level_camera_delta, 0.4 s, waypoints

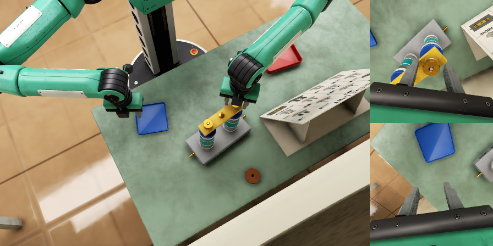R -223 915 387, 0 100 1, 100 0 -1, 47. L 127 906 415, 0 100 1, 97 0 -25, 48. Base. Camera 1155, -4 93 36, 100 5 0

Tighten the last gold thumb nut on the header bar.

R500500500500500500500 L500500501500501500494 B500500500
